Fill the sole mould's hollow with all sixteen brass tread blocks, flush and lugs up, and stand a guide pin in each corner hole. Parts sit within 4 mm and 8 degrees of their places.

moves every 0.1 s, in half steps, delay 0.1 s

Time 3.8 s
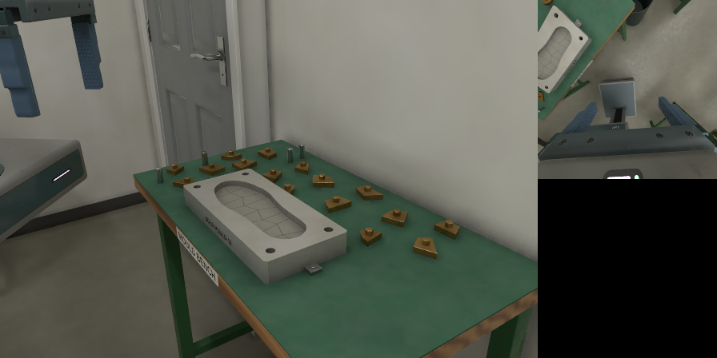C524 R447528372500600500481500402110e376437419

B564500500
B565500500
R502500499 B563500500
B556500499
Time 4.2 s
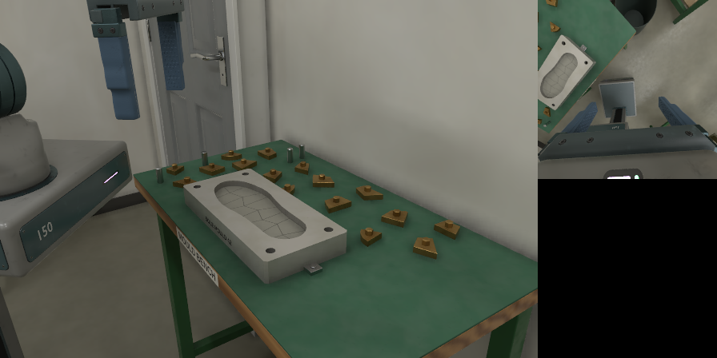C524 R473529368500600500481500402110e401437414

B547500499
B535500500
B521500500
hold
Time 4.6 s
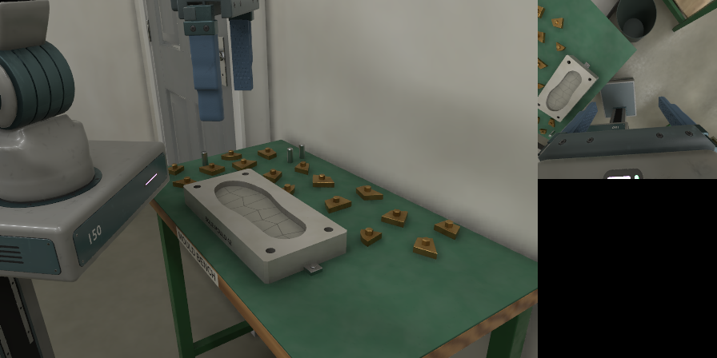C524 R490529364500600500481500402110e421437410

hold
hold
hold
hold
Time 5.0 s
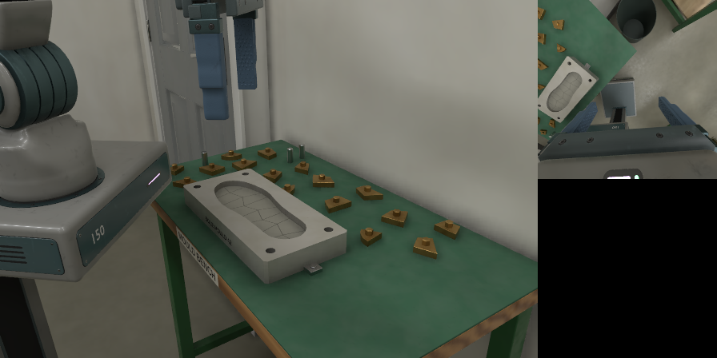C524 R490528364500600500480500402110e423437410

hold
E501500
E514507
E541521
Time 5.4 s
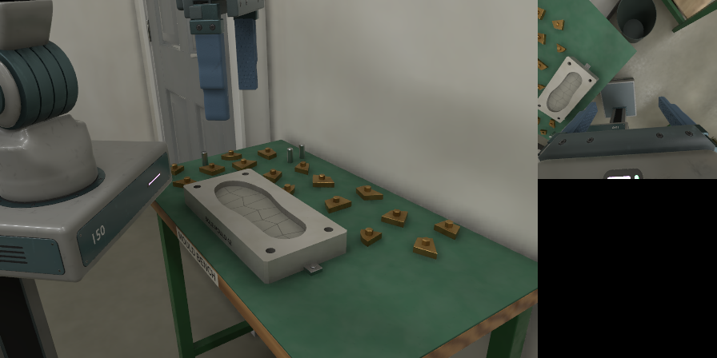C524 R490528364500600500480500402110e423437410

E571537
E590547
E588545
E563533
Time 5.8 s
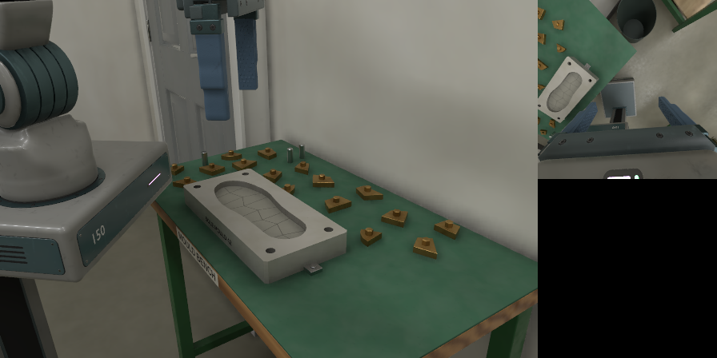C524 R490528364500600500480500402110e423437410

hold
hold
hold
hold
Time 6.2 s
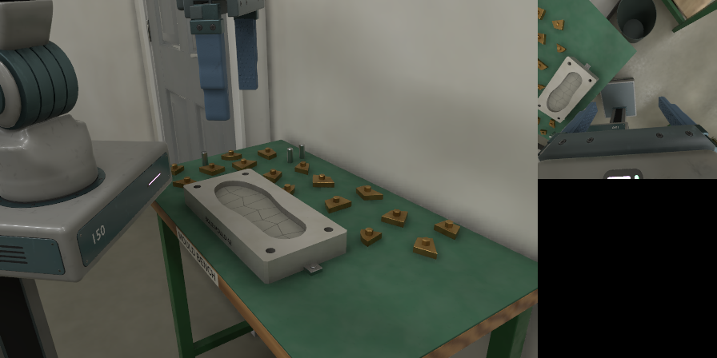C524 R490528364500600500480500402110e423437410

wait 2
R499500506500500500460
R499500516500500500460
R497500540500500500460
R494498566500500500460
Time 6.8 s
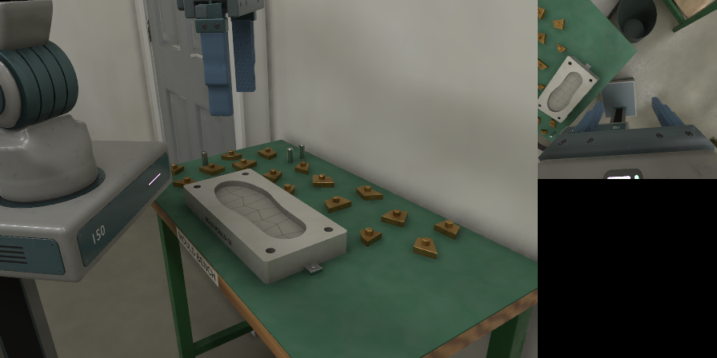C524 R490529365500600500480500402071e422437410

R492498592500500500469
R489500605
R488500611
R488500611
